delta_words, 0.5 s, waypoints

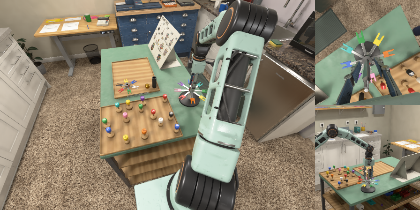R 212 573 640, 0 100 0, -6 0 -100, 50. Base. Head -15 50. Camera 703, 0 77 64, 100 0 0

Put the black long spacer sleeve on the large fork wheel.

R left 78 up 56 away 10 tipaway 4 ccw 16 tipright 4 B500500500 E500500
